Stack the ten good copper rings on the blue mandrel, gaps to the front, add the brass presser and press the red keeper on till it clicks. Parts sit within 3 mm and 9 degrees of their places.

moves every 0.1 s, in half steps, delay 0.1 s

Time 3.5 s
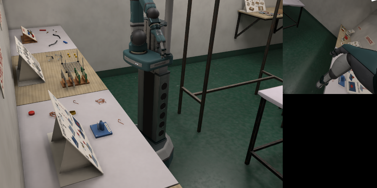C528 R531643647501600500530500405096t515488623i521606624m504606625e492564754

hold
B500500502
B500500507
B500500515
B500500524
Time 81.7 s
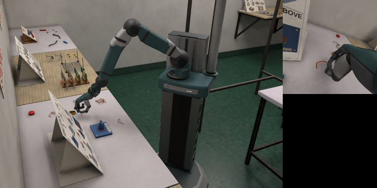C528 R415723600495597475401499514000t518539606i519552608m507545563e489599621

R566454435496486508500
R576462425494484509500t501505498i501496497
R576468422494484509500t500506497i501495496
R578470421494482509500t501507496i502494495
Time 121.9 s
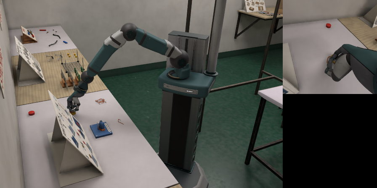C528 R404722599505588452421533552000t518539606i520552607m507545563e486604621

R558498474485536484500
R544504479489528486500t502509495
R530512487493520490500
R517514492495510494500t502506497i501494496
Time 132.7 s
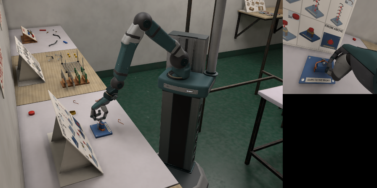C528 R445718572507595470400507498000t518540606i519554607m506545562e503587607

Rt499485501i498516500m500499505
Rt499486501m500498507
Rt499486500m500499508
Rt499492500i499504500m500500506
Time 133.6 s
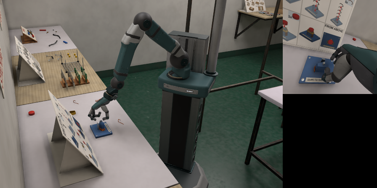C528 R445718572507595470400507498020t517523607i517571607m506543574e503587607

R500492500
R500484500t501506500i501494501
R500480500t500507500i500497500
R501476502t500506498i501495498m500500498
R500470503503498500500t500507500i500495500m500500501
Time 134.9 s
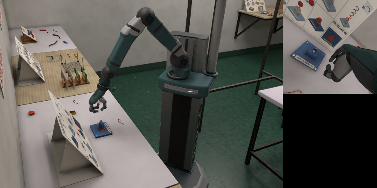C528 R444711586524596511411526463003t517534606i518559607m506543574e506583613

R491514564528434471500t500499501i500502501m500500501
R491514564524432469500
R491514564519432468500t500499501
R492516566512432466500
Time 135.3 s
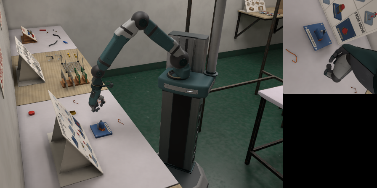C528 R443713601529585544443552436002t518534606i519559607m506543574e499589615

R495516566506432465500
R495516566501432462500
R495514566495434461500
R495514566488436461500
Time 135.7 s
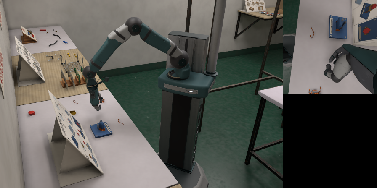C528 R441716615523576561493564423003t518534606i519559607m506543574e491597619

R495514564483436460500
R495514564477438460500
R495514564471442459500
R495512566465446461500
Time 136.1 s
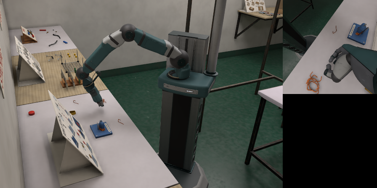C528 R440719630516578561545549426003t518534606i519559607m506543574e483608625

R495512564461450462500
R497514555460458467500
R497520545465466474500
R498526527475478484500
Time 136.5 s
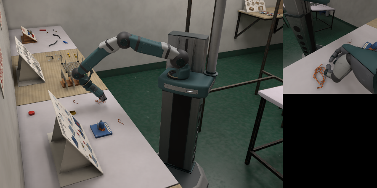C528 R439722643518588544578514440003t518534606i519559607m506543574e477622634

R498530511486488491500
R498522501
hold
hold
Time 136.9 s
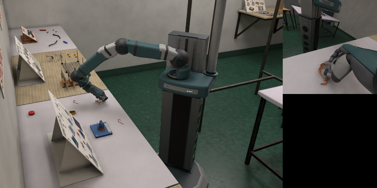C528 R439727647522591535585500448003t518534606i519559607m506543574e475631637

hold
hold
hold
hold
R499512498
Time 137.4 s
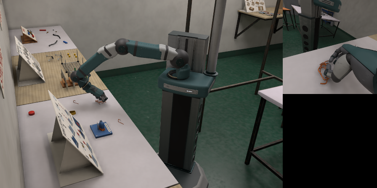C528 R439728647522591535585500447003t518534606i519559607m506543574e475631637

R497524500
R497524500
R497514500500500500500
hold
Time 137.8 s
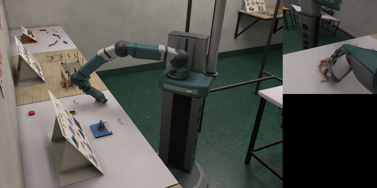C528 R438731647522591535585500447003t518534606i519559607m506543574e474634637

hold
Rt500505501i500496501
hold
Rt500504500i500495500
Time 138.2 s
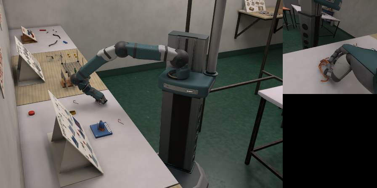C528 R438732647522591535585500447000t518537606i519558608m506543574e474635637

Ri501495500
Ri500499500
Rt500503500
hold
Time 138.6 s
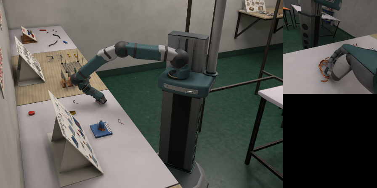C528 R438732647522591535585500448000t518539606i519554608m506543574e474635637

Rt500501500i500499500
Rt500504497i501494497m500500499
Rt501509494i502489494m500500497
Rt501510493i502489493
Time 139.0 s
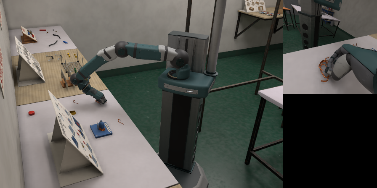C528 R438732647522591535585500448000t518541606i519554608m506543574e474635637

Rt500506496i501493496m500500497
R502496499t500505497i500494497m500500497
R502490499m500500497
R500480500t500505497i501495497m500500497
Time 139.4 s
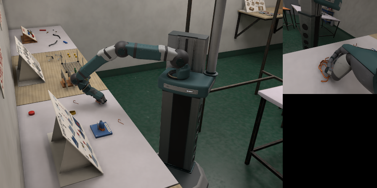C528 R438731647522591535585500448000t518540606i519553608m507544569e474635637

R500470500m500500497
R502466489508506507500t500504497m500500497
R504468472519514516500m500500497
R505478451531524527500m500500497
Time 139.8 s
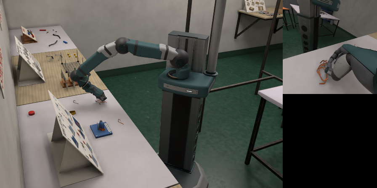C528 R438726646520590538584505445000t518540606i519553608m507544566e475629636

R506494435536536538500m500501498
R506504428535544543500t501506497
R506506428531550547500t501507496i501494496m500501499
R505504431523554548500t501508496i501493496
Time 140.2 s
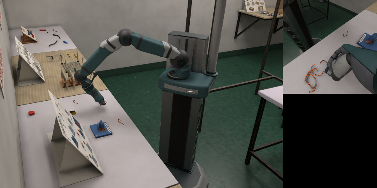C528 R439724632509582556561540431000t518540606i519553608m507544563e480614628

R504504432516558548500t501509495i502492495
R502502433511560547500t501510494i502491494
R503500435502562546500
R502498436497562545500
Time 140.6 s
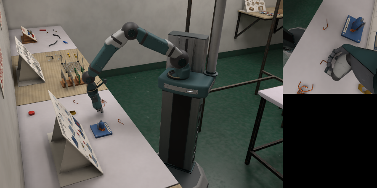C528 R440725617507578562512561422000t518540606i521553608m507545563e487603619

R503498435488562544500
R504498439485558539500
R505500446481550532500
R504506459484538522500
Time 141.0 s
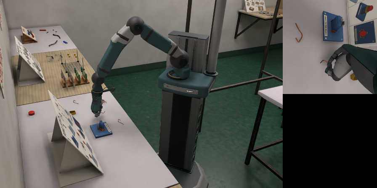C528 R441725604509585552461551423000t517540606i519553608m507545563e494595615

R503512470486524515500
R502514483492514509500
Rt502506496i501493496
Rt502504498i501496498
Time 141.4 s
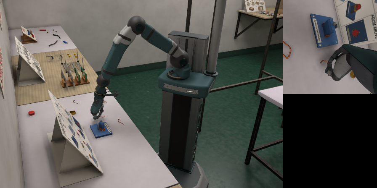C528 R441727599508590544444540428000t518540606i519553608m507545563e495593613

hold
hold
R500506500495510504500
R498512501490520507500
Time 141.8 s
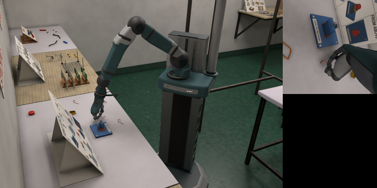C528 R441727598508590544444540428000t518540606i520553608m507545563e495593613

R500514503489524508500
R500514503489522508500
R500512500494514505500
R500510500t500503498i500497498
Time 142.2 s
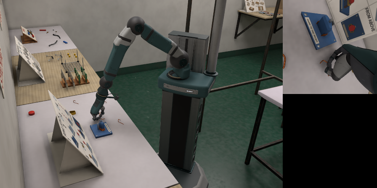C528 R441730598509593536431531435000t518540606i520553608m507545563e494594613

Rt500501499i500499499
Rt500499500i500501500
Rt500497500i500504500
Rt500494501i500506500
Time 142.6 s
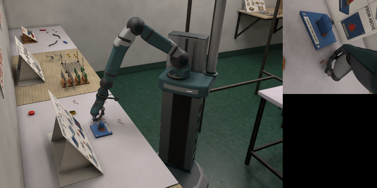C528 R441731598509593535430531436000t518539606i520553608m507545563e494595613

Rt500494500i499508500m500499505
Rt500497500i499508501m500499506
R498502501500500500500i498507502m500500506
Rm500500506
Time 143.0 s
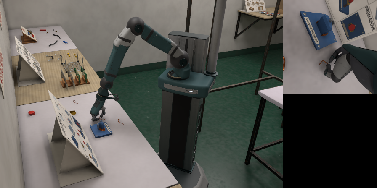C528 R441731598509593535430531436003t518534606i519559607m507544568e494595613

Ri498504502m500500505
Rm500499504
Rm500500502
hold
R500502503
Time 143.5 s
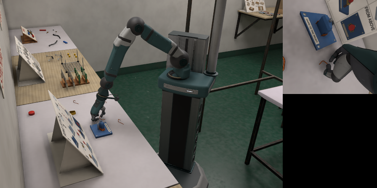C528 R441731598509593535430531436003t518534606i518561608m507543574e494595613

R500494503
R500484503i499502501
R500474503498504501500i500499500
R500466503497508502500i500497499
R499472506492516503500
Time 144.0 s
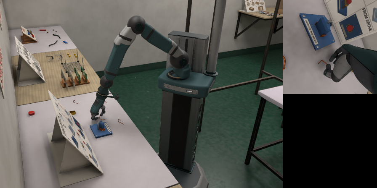C528 R441728598509593535429530436004t518534606i518563609m507544574e496593614

R499482508489524506500
R498494511486532508500i500499500
R497500512480538510500
R498504514478540511500
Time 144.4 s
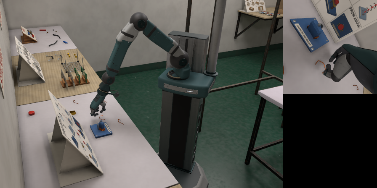C528 R441724599510596526419523446003t518534606i518560608m507544574e498589616

R499504516478540511500
R501504514476540511500
R501504514476538511500
R500508513479532508500
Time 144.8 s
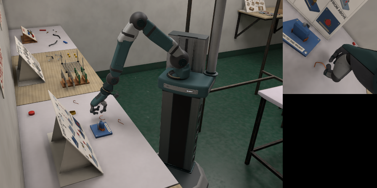C528 R441725601507599507405509470003t518534606i518560608m507544574e498589618

R498512511482526509500
R500522507486518505500
R501528504492512503500
R500522503
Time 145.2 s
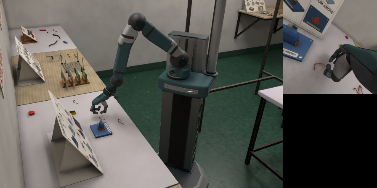C528 R440727603502600493401501488003t518534606i518560608m507544574e495591619

hold
hold
hold
hold
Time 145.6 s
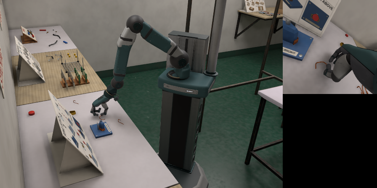C528 R440730603501600492400500490003t518534606i518560608m507544574e493594619

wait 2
R500508500
R500516500
R500518500
R500514500
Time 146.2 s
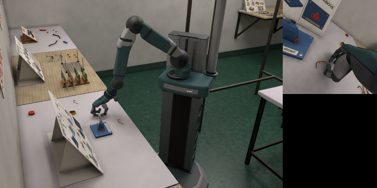C528 R440732603501600492400500490003t518534606i518560608m507544574e492595619

R502508499
R502506499500500500500t499500500
hold
Rt499504501i500496501
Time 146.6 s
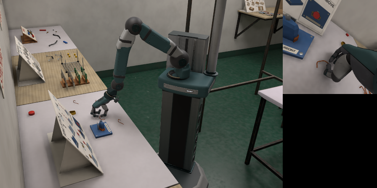C528 R440733603500600492400499490002t518534606i518560607m507544574e492596619

Rt500504501
Ri500496501
Ri500495500
Rt500501500
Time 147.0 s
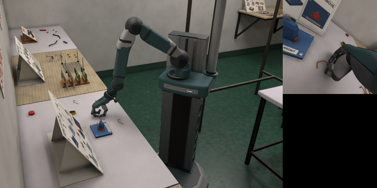C528 R440733603500600492400499490000t518538606i519556608m507544574e492596619

Rt500501500i500496500
Rt500503500
Rt500499500i500500501
Rt501504497i501496497m500500499
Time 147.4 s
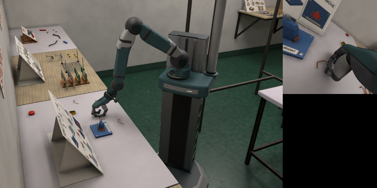C528 R440733603500600492400499490000t518539606i519553608m507544574e492596619

Rt501509494i502491494m500500497
Rt502513492i503488492
Rm500500497
Rm500500497
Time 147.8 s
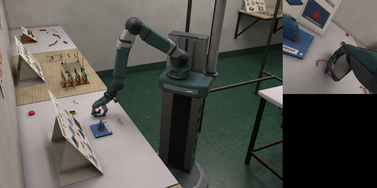C528 R440733603500600492400499490000t518539605i519553607m507544571e491596619

Rm500500497
Rm500500497
hold
Rm500500497
hold
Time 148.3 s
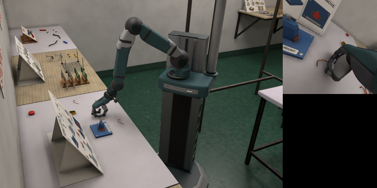C528 R440733603500600492400499490000t518539605i519553607m507544567e491596619

Rm500500497
hold
R503504500
R503498500t501511494i502489494m500501499
R503490500
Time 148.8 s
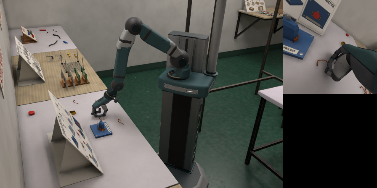C528 R440733603500600492400499490000t518539605i519553607m507544564e491596619

R500478500t501510494i502490494
R502466499
R501452492498500501500
R503440478495500504500
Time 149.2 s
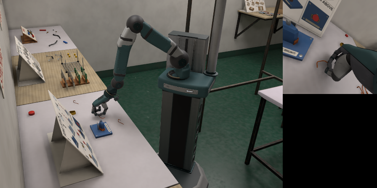C528 R440729603501600492400500490000t518539606i520552607m507545563e494593619

R507436450489500506500t501509495i502491494
R512442420482500509500
R514450402477500510500
R514460399476500511500
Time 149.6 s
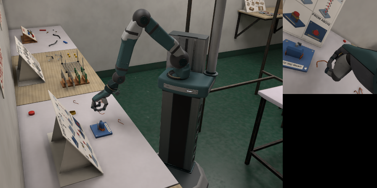C528 R441716593496599484401495491000t518539606i519552607m507545563e503585617

R513470408477498510500
R512486420480498507500
R507508447485500504500
R505524471
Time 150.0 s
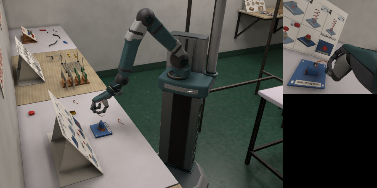C528 R443710575490595470401487491000t518539606i519552607m507545563e507583610

R502520489
R502508496498500501500
hold
hold
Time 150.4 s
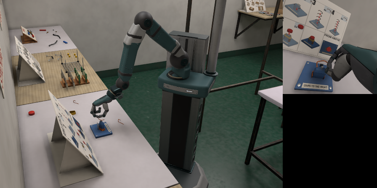C528 R444713571489593466401486492000t518539606i519552607m507545563e504586607

hold
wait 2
R503510500497502500500
R505518504494504499500
R502520503496504501500
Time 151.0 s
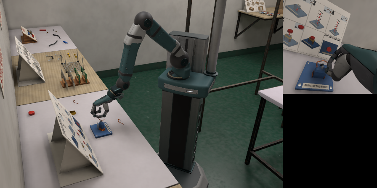C528 R444714571489593465401486493000t518539606i519552607m507545563e504587607

R501516502
R500512500
Rt501507496i502493495
R500502500t500502499i500498499
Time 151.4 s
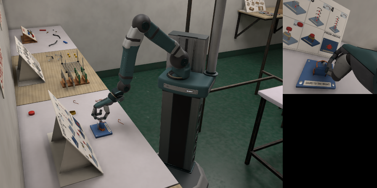C528 R445717571488592464401485494000t518539606i519552607m507545563e501590606

Rt500499500i499501500
Rt499497500i497504500
Rt500494502i499505500
Rt498482500i497517500m500499505
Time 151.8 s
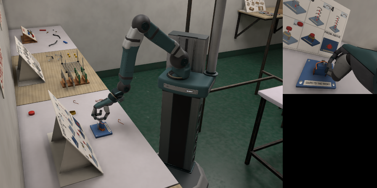C528 R445718571488592464401485494000t518539606i519553607m507545563e501590606

Rt498480500i498516500m500498507
Rt499481499m499498507
Rt500493500m499500506
Rt501502500
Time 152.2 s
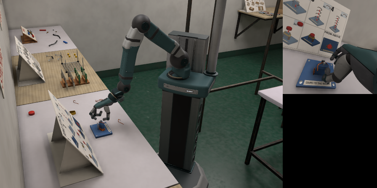C528 R445718571488592464401485494022t516520606i517570607m507543570e501590606

Rm500501503
Rt500504500
hold
hold
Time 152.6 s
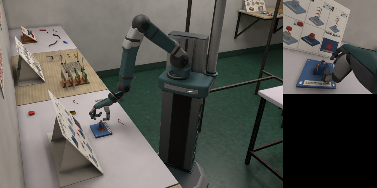C528 R445718571488592464401485494021t517522606i517571607m506544574e501590606

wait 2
R500492500
R500486500t501505500i501494500
R500480500t501511500i501489500
R500478500t501504500i501495500
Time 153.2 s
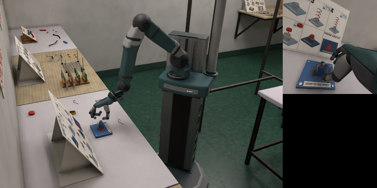C528 R445716571488592464401485494016t517525606i517568607m506544574e502589606

R502480496504496499500i500495500
R505486494510490500500t500499500i501495500
R507494490517482502500t500501500
R508496487521478504500t500503500i501495500
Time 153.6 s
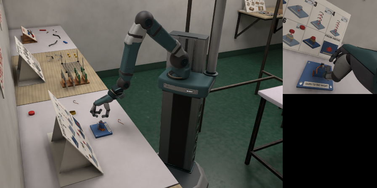C528 R445712571490594467402485489009t518528606i518560608m506544574e505586607

R510500483525472503500t500504500i500495500
R513500480530466503500t500505500i500495500
R516500478532462503500i500495500
R516500478531462504500t500504500i501495500
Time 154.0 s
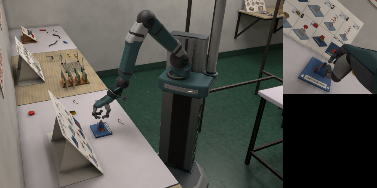C528 R448712568492598484407487466001t518533606i519555608m506544574e508584606

R516502478529462505500t500504500
R514502479529462505500
R513500480525466503500t500504500
R512500483520472503500t500504500
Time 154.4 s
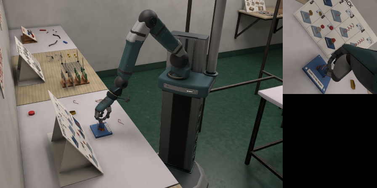C528 R450713565490599503420494440000t518537607i520551608m506544574e510583604

R509500486515478504500t500504500
R507500490511484502500t500500499
R504500495506490501500t501504497i501496497m500500499
Rt501509494i501491494m500500497
